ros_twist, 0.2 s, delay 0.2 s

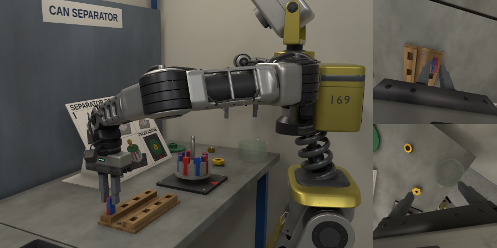R 203 -442 1001, 0 0 -100, -90 -44 0, 110. L 485 210 885, 0 0 -100, 96 -29 0, 23. Base. Camera 114 1056 1248, 20 -96 -19, -98 -20 0

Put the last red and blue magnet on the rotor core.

right_twist: {linear: {x: 0.000, y: 0.003, z: -0.014}, angular: {x: 0.00, y: 0.00, z: 0.00}}
right_gripper: {position: 0.070}
left_twist: {linear: {x: 0.002, y: 0.001, z: 0.020}, angular: {x: 0.00, y: 0.00, z: 0.00}}
left_gripper: {position: 0.000}
cmd_vel: {linear: {x: 0.000, y: 0.000}, angular: {z: 0.00}}
